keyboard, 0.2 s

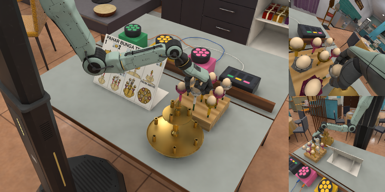R 249 865 1035, 0 100 0, 99 0 -12, 49, tips 19 21 149, 30 89 150, 8 88 150, -13 51 67. Base. Camera 1060, 0 66 75, 100 0 0

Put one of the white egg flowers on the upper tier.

> r19 x15
